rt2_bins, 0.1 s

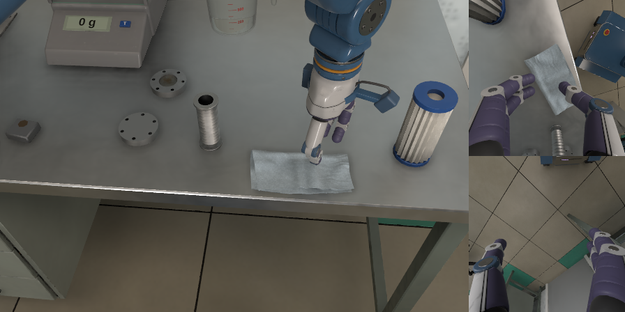R 659 -225 92, 0 0 -100, 0 100 0, 126, tips 0 -75 146, 12 74 147, -12 74 147. L 619 238 62, 1 0 -100, -94 -34 -1, 37, tips 0 27 145, 12 -26 146, -12 -27 146. Camera 252 -32 565, 38 52 -77, 78 -63 -4

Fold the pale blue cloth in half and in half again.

0 128 128 128 128 128 128 0 128 128 128 128 128 128 128 128 128 125 129 127 128 128 104 181 128 128 128 128 128 128 128 128 128
